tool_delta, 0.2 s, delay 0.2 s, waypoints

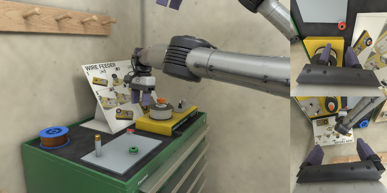R 83 -133 832, -29 94 18, -50 1 -87, 94. L -20 227 854, -9 99 -6, -76 -3 65, 42. Base. Camera 351, 0 23 97, 100 1 0

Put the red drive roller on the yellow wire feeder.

R500500500499501500500 L522511529502506471500
